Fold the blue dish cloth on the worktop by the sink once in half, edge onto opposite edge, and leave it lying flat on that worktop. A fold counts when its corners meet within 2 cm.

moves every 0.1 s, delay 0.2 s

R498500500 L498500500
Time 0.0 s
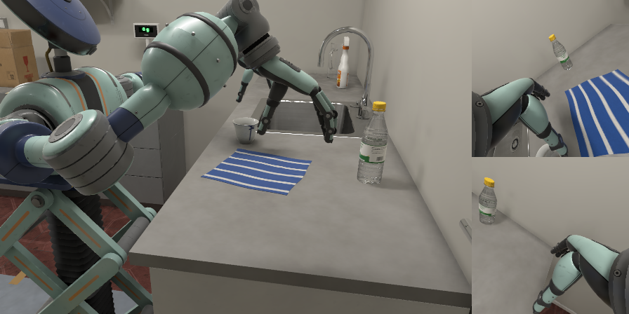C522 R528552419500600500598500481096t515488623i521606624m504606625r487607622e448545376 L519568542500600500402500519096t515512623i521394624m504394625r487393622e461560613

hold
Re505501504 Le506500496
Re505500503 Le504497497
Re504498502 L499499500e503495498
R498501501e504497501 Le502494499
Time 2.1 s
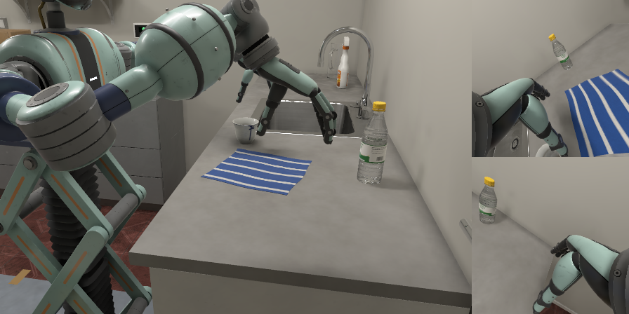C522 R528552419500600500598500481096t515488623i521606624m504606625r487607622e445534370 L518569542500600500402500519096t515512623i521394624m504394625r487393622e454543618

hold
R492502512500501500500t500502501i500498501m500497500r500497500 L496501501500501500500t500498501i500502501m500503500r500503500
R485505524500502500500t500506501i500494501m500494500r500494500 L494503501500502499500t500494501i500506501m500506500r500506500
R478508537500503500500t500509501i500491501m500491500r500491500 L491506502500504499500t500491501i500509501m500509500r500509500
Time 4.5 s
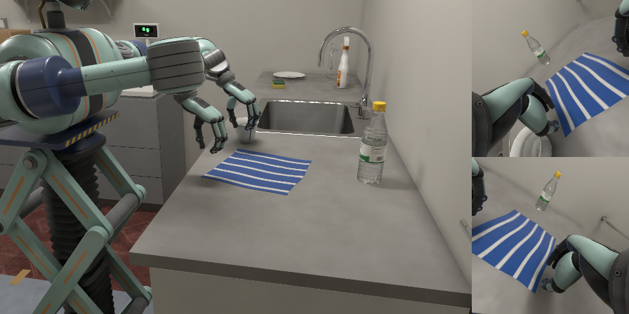C522 R484589499500600500590500457030t515524625i521569625m504569625r488570622e471525430 L506589544501600500410500543029t515475624i521431625m504431625r488430622e437543626

hold
hold
hold
R498499500
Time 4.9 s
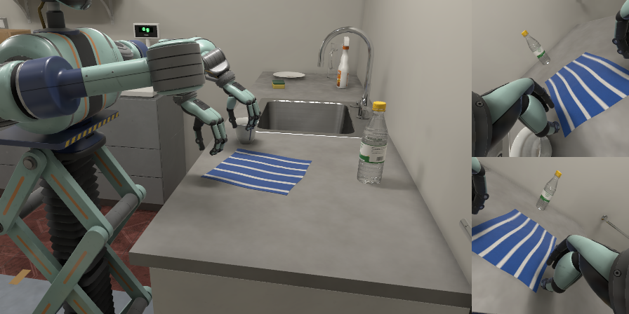C522 R484589499500600500591500458030t515524625i521569625m504569625r488570622e471525430 L506589544501600500410501543030t515476624i521431625m504431625r488430622e437543626

R497498500 L498498501
hold
R498499501
hold
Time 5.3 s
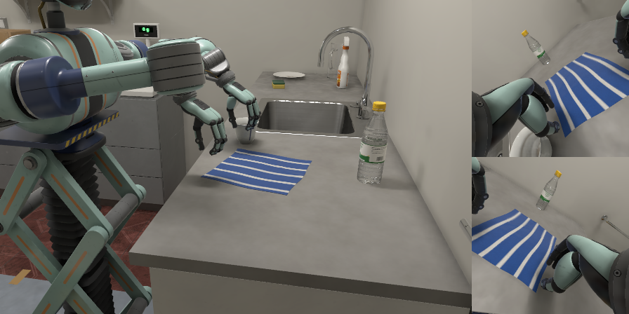C522 R484589499500600500591500458030t515524625i521569625m504569625r488570622e471525430 L506589544501600500410500543030t515476624i521431625m504431625r488430622e437543626

hold
R499503500 L498504500
R498511500 L498512500
R498520501 L498520500
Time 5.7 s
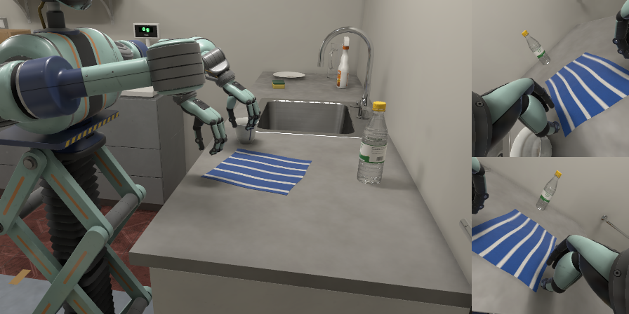C522 R484590499500600500591500458030t515524625i521569625m504569625r488570622e471525430 L506590544501600500410501543030t515476624i521431625m504431625r488430622e437543626

R499526501 L499526501
R500527500 L498528501500500501500
R499526500 L498527501
R498523500 L498524500
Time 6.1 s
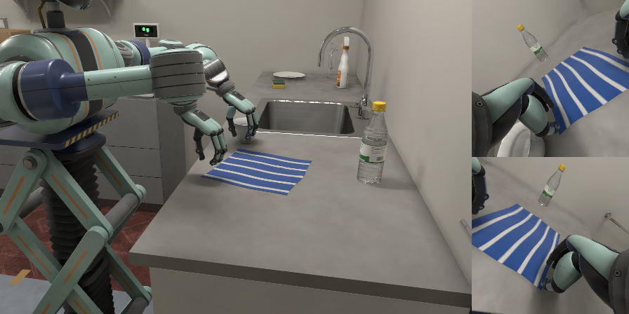C522 R484598499500600500591500458030t515524625i521569625m504569625r488570622e471529431 L506598544500600500409500543030t515476624i521431625m504431625r488430622e437544626

R498519500 L499519500
R498513500 L499514500
R499507501 L499508501
R499504500 L498504501
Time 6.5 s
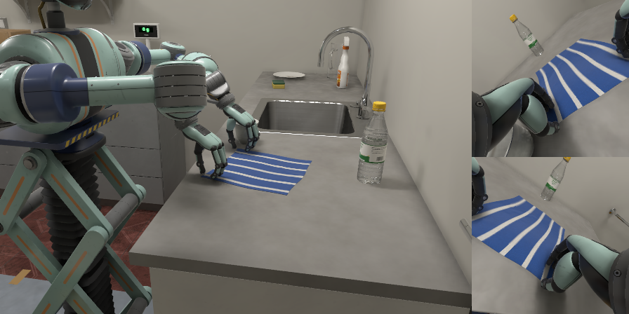C522 R484607499500600500591500458030t515524625i521569625m504569625r488570622e472535433 L506608544500600500410500543030t515476624i521431625m504431625r488430622e438547626

L498504501
R499503500
Ri500501501m500501501
R499502500 L498503501t500500501m500499501
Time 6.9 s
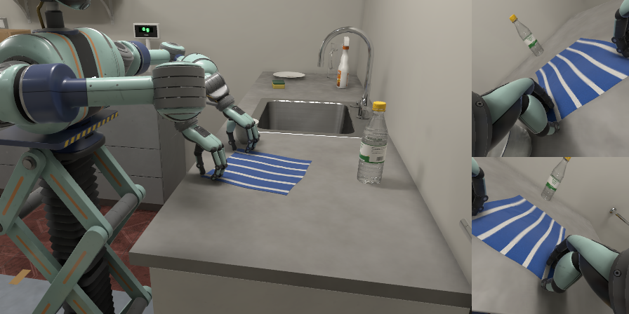C522 R484607499500600500591500458030t515524625i521569625m504569625r488570622e472535432 L506608544501600500410501543030t515476624i521431625m504431625r488430622e438547626

Li501499501
hold
hold
Rt501501499
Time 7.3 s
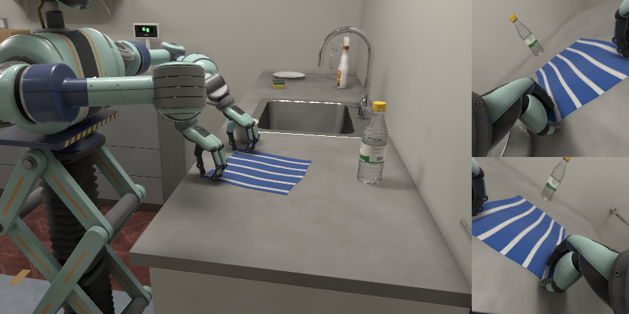C522 R484607499501600500591499458030t515524625i521568626m504569625r488570622e472535433 L506608544501600500409501543029t515475625i521431625m504431625r488430622e438547626

hold
Ri501502500
Rt500503500i500496500m500497500r500496500 Lt500496500i500504500m500503500r500504500
Ri500495500m500496500r500495500 Lt500494500i500505500m500505500r500505500
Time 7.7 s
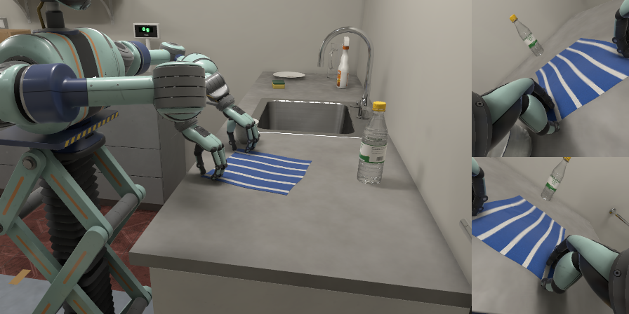C522 R484607499501600500591499458029t515525624i521568625m504569625r488570622e472535433 L506608544501600500409501543029t515475625i521431625m504431625r488430622e438547626

R498502501m500496500r500495500 Li500506500m500505500r500505500
Rt500503501i500494500m500496501r500495500 Lt500493499i500506500m500505500r500505500
Ri500495500m500496500r500495500 Lt500492499i500505500m500505500r500505500
Rt500504500i500494500m500495500r500495500 Li500506500m500505500r500505500
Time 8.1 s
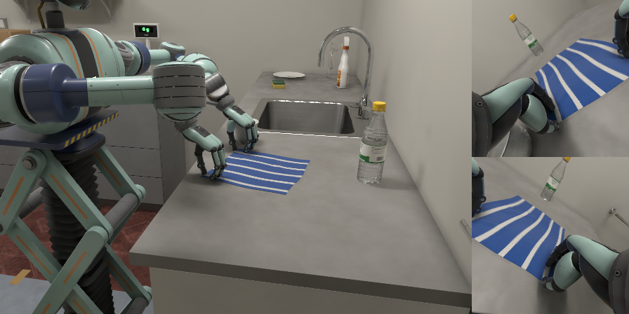C522 R484607499501600500590499457022t515528624i521564625m504565625r488564622e472535433 L505608544500600500410500543023t515474625i521436626m504436625r488435622e438547626

Rt500505500i500494500m500495500r500495500 Lt500495500i500505500m500505500r500505500
Rt500506500i500494500m500496500r500495500 Lt500496500i500505500m500505500r500505500
Rt500506500i500494500m500495500r500495500 Lt500496500i500505500m500505500r500505500
Rt500507499i500494499m500495500r500494500 Lt500495500i500505500m500505500r500505500
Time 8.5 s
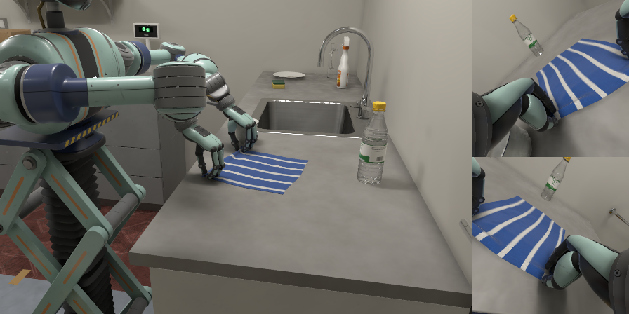C522 R484607499501600500591499458011t515531625i521556626m504558625r488557622e472535433 L506608544500600500410501543007t515466625i521444625m504443625r488442622e438547626

Rt500507499i500494499m500495500r500494500 Lt500495500i500505500m500505500r500505500
Rt500508499i500494499m500495500r500494500 Lt500494500i500505499m500505500r500505500
Ri500495499m500495500r500495500 Lt500493500i500506499m500505500r500505500
Rt500509499i500496499m500495500 Lt500492499m500505500r500505500
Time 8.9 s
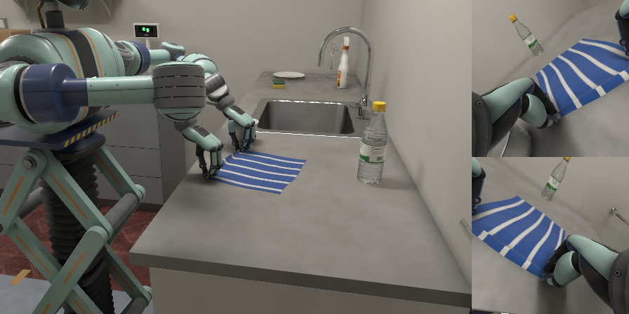C522 R484607499500600500591500458003t515534625i521551626m504553625r487550622e472535433 L505608544500600500410500543000t515463625i521448626m504449625r488449622e438547626

Rt500505499i500499500m500499500 Lt502479492i499512495m500505497
Rt501523492i499489496m500495497 Lt505462481i497522490m501511494
Rt504540481i497479490m501489494 Lt507449469i496529484m501515491
Rt507549469i496473484m501485491 Lt507450469
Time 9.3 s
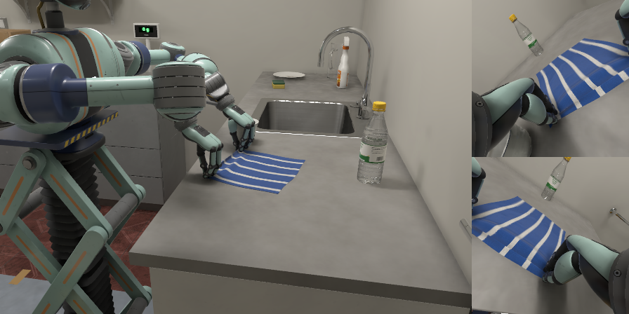C522 R484607499500600500591500458000t516536626i522548625m504550625r487547622e472535433 L505608544500600500410500543000t515462626i522451625m505451625r488453622e438547626

R500498499t507547471m501488493e500505493 L500499501
R500489499500499501500m501487493e500508488 L501490501
R502481499e500509485 L502482500i496528484
R502477498t508546471e500510486 L503476499
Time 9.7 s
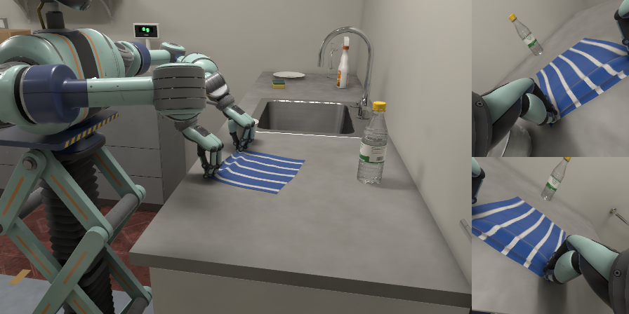C522 R484606499500600500591500458000t514540625i521549625m504549625r488547622e472537431 L505607544499600500410499543000t514461626i521451625m505452625r488454622e438547626

R503480497t508546471 L503478497500499500500
R506479497 L506479496
R506484497 L506485497
R503491499 L503492499
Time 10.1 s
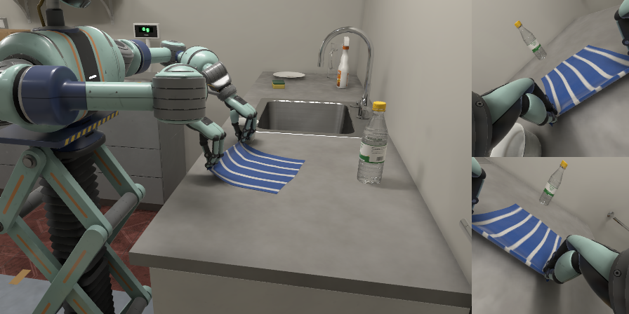C522 R487597498499600500591501458000t514541624i521549625m503548625r488547622e472537428 L508598543499600500409499542000t515461625i522450626m505452625r488454622e440545625

Re499496496
hold
L497500501
hold
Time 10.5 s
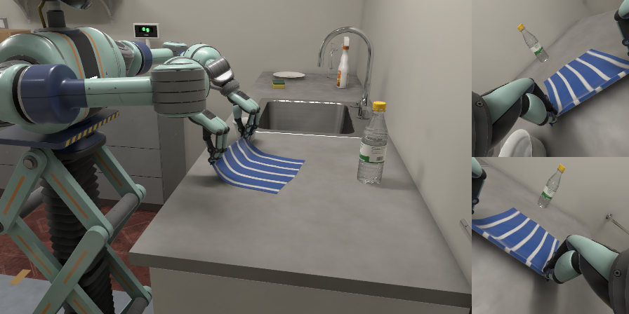C522 R488595497499600500591501458000t514541624i521549625m503548625r488547622e472534428 L509596542499600500409499542000t515461625i522450626m505452625r488454622e441547625

hold
hold
R498501500 L499501500
R498501500
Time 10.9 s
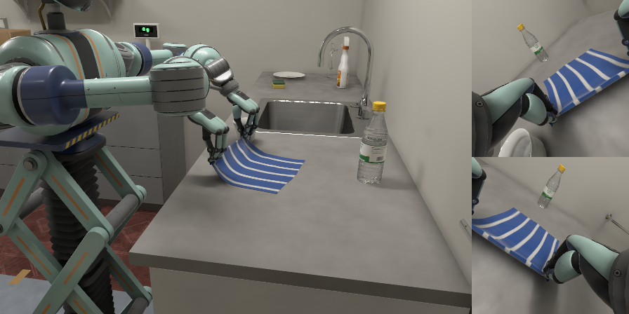C522 R488595497499600500591501458000t514541624i521549625m503548625r488547622e472534428 L509596542499600500409499542000t515461625i522450626m505452625r488454622e441546625

hold
hold
R503493497499500498500e499490496 L504493498499500498500
R509487494498500496500e498479495 L509487495498500496500
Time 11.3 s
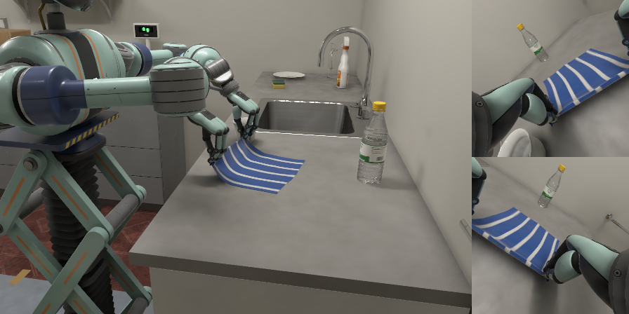C522 R488595497499600500591501458000t514541624i521549625m503548625r488547622e472534428 L509596542499600500409499542000t515461625i522450626m505452625r488454622e441546625

R517484491497501493500e497477494 L516484492497501493500
R522485488496501492500 L521485489496501491500
R525490486495501491500 L525489486496500491500
R527494485495500491500 L527494485496500491500
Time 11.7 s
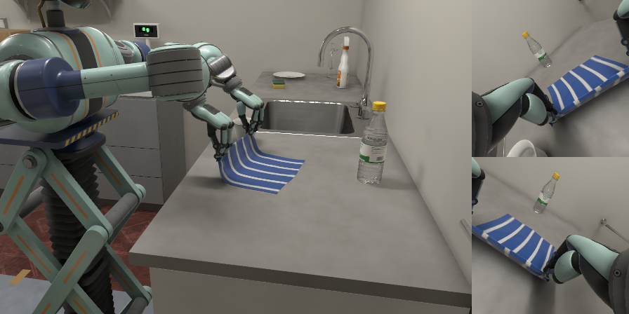C522 R495590494508600496590491458000t514541624i521549625m503548625r488547622e471525427 L515591539508600496410509543000t515461625i522450626m505452625r488454622e444547623

R527503484496500491500 L527503485496501491500
R526509484496501491500 L526510486496501490500
R523516486496501491500 L523516488495500490500
R521520488496500491500 L521520489495500491500
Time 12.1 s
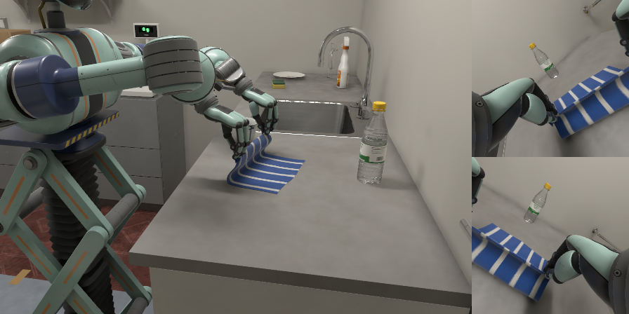C522 R507590487520597490588478458000t514541624i521549625m503548625r488547622e470524424 L527591532520598490412522542000t515460625i522450625m505452625r488454622e450551619

R518522490497500492500 L518521491497500493500
R515522491498500495500 L515521492498500495500
R510519493 L511517495499500497500
R507514496499500499500 L507514497
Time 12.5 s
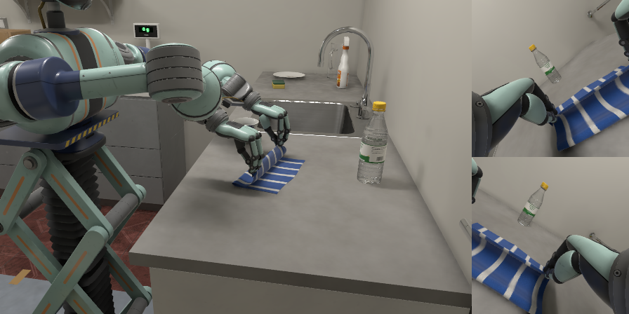C522 R516599483530594486585467459000t514541624i521549625m503548625r488547622e471528425 L536600528529594485415533541000t514460625i522450626m505452625r488454622e454558616

R502508498 L503507499
hold
L499499501
hold
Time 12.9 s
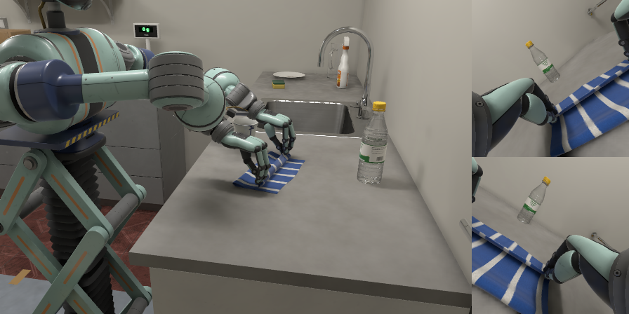C522 R518603481531594485585466459000t514541624i521549625m503548625r488547622e471530425 L538603527530594485415534541000t514460625i522450626m505452625r488454622e455561614

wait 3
Rm503487492
Rt506538478i497478488m502492494r500503500 Lt506460477i497522488m500509494r500496500
Rt503515493i499497497m501506499r500509500 Lt503485492i499501498m499495498r499489501
Rt501489499i500516500m500520501r499519501 Lt501511499i499485500m500484500r499476502
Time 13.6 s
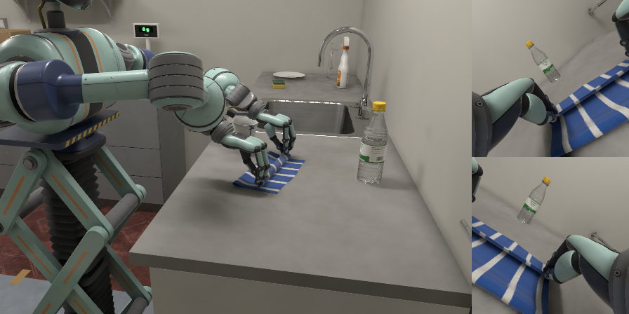C522 R518603481531594485585466459000t514541624i521549625m503548625r488547622e471530425 L539603527530594485415534541000t514459625i522450626m505451626r488453622e455561614

Rt501481500i499520501m501516500r500521501 Lt501519500i500481501m500480501r500484500
Rt502477501i499520499m501517500r500513499 Lt501522501i499481499m501482500
Rt500487501i500510500m501507500r501506499 Lt500512501i500491500m501492500r501495498
Rt500497500i500502499r500502499 Lt500503500i500498499m501499500r500496499
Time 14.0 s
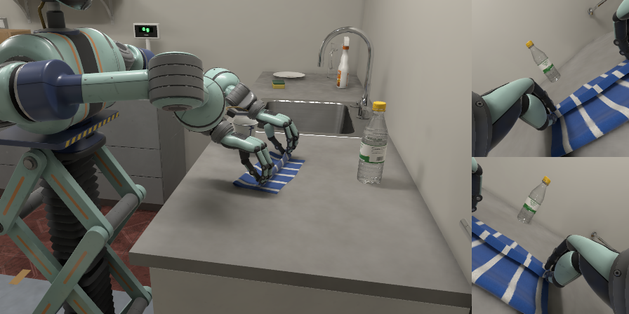C522 R518603481531594485585466459020t515530624i521566626m503565625r487567623e471530425 L539603527530594485415534541021t515470624i521434626m503434626r487434623e455561614

Ri500498500 Li500502500
R501500499i500498500m500499500 L500501499
R504502498501500500500 L504502497500499499500t500499500
R509502495 L509502495e515506487
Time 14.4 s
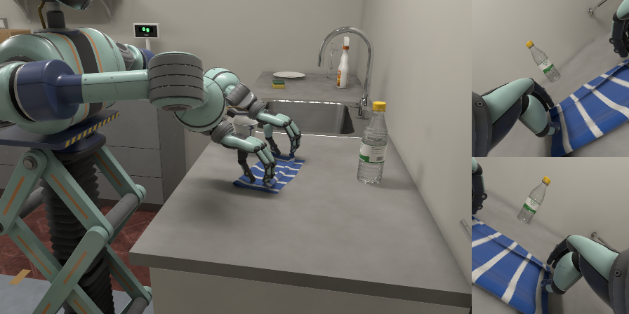C522 R518603481531594485585466459033t515523624i521570625m504570625r487570621e471530425 L539603527530594485415534541032t515477624i521430625m504430626r487430621e455561614

R513501491 L514500494
R516500488 L518499494
R516499488 L519499494
R515498488 L519498495
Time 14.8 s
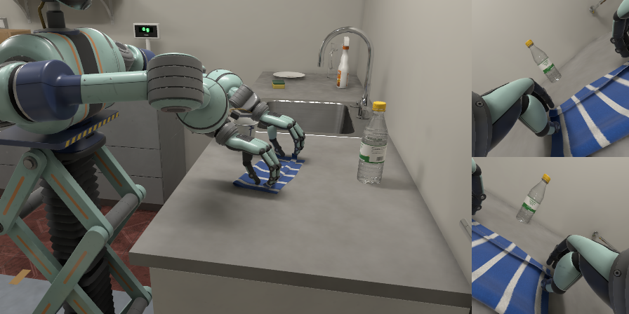C522 R523604479530594486585466459032t515523624i521570625m504570625r487571621e471531422 L544604525531594485415534540031t515476624i521430625m504430626r487430621e459562611

R514498488 L518498495
R511499491 L514499495
R508500493 L509500497
R505502496 L505502498
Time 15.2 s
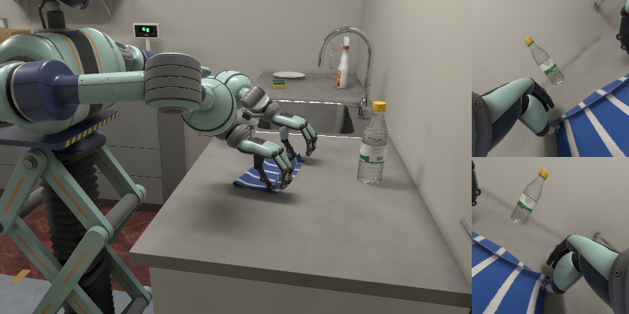C522 R530603474530594485585466459032t515523624i521570625m504570625r487571621e470530419 L552604522531594485415534540031t515476624i521430625m504430626r487430621e464563606

R502505498 L502504500
R499505500 L499505500
R498504501 L499504500
Rt500500501
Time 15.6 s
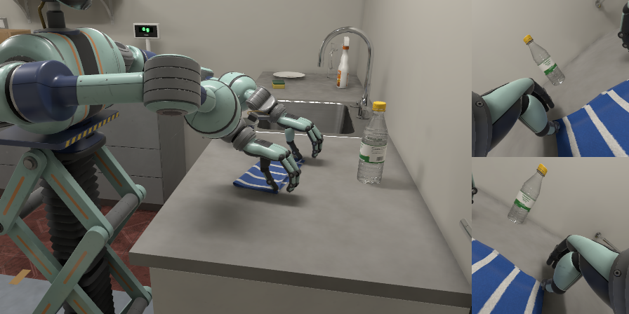C522 R532605472530594486585466459031t515524624i521570625m504570625r487571621e470531419 L555605522531594486415534540031t515476624i521430625m504430626r487430621e465564605

hold
Lt500501500
Rt500498501
Rt500496500i500501500m500501500 Lt500502500i500499500m500499499r500499500
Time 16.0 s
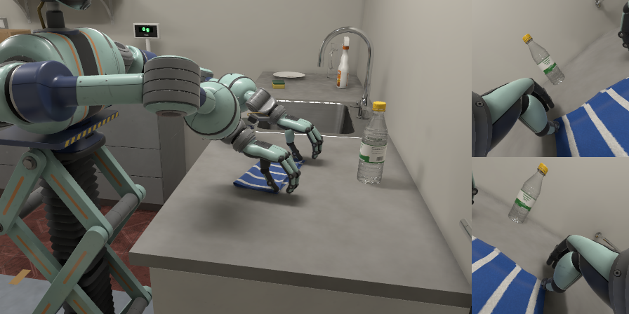C522 R532605472531594486585466459029t515526624i521570625m504570625r487571621e471531419 L555606522531594486415535540030t515475624i521430625m504430626r487430621e465564605

R498494500500501501500t500492500i500504500m500504500r500504500 L498492500501500501500t500507501i500496500m500496500r500496500
R497482501501501503500t500487500i500508500m500508500r500507500 L497481501501500503500t500511500i500492500m500492500r500493500
R492468504503500505500t500485500i500510500m500510500r500510500 L492467503502500505500t500513500i500490500m500490500r500490500
R485460507504500506500t500489500i500511500m500511500r500511500 L485460506503500507500t500511500i500489500m500489500r500489500e509478498
R478458510504500507500t500491500i500511500m500511500r500511500 L477458510504501508500t500510500i500489500m500489500r500489500e505475502
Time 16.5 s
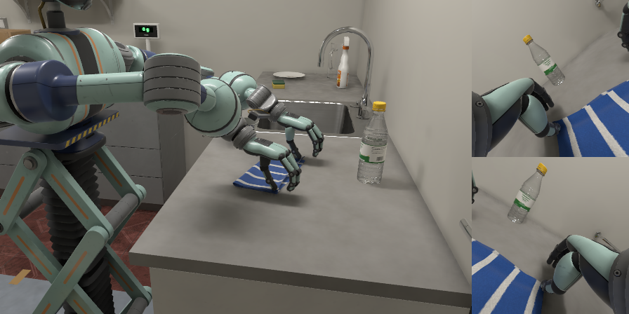C522 R532601472528595486585469458044t515517624i521575625m504575625r487576622e470527417 L554601522528595487414531541043t515483624i521425625m504425625r487424621e466561605

R472462513503500508500t500492500i500511500m500511500r500511500 L472462513504501508500t500510500i500489500m500489500r500489500
R468468516503500508500t500490500i500511500m500511500r500511500 L468468516504500509500t500510500i500489500m500489500r500489500
R465472518504500508500t500489500i500511500m500511500r500511500 L465472517503500509500t500511500i500489500m500489500r500489500
R465477518503500507500t500489500i500510500m500511500r500511500 L464476517503500507500t500511500i500490500m500489500r500490500
